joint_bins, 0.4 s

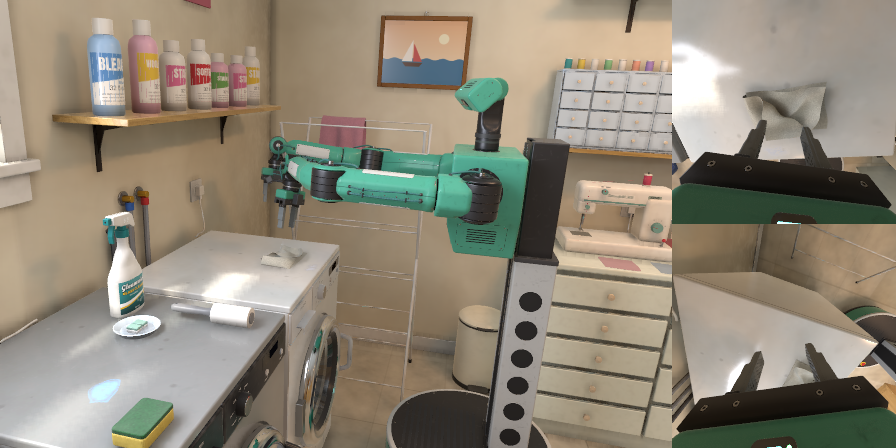R joints 88 18 -72 38 -96 95 82, 817 -218 159, 0 17 -98, -88 -47 -9, 62. L joints 92 6 -93 66 84 -93 39, 694 -10 125, 9 15 -98, -35 -92 -17, 51. Torso joints 619. Camera 148 1584 603, 22 -94 -27, -97 -24 4

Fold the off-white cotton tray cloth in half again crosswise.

128 128 128 128 128 128 128 143 123 156 138 147 136 134 69 124 128
